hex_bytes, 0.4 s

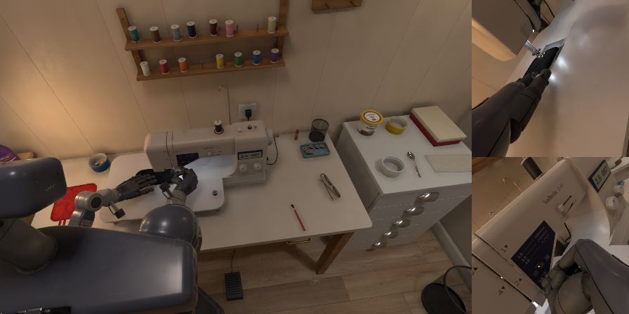R -254 836 641, -46 24 85, 88 0 48, 0, tips 21 44 80, 17 47 124, 6 43 74, -10 40 66, -22 38 60. L -444 952 572, 4 99 16, -57 16 -80, 30, tips 56 -104 74, 27 -144 97, 4 -153 102, -18 -145 98, -40 -123 85. Base. Camera 1749, -3 77 64, 100 4 0

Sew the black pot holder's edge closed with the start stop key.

800800800800800800FFF8008008008008008008008008008008008008008008007E77F3801800800800B7A800800800800800800800800800800800800800800800800800800
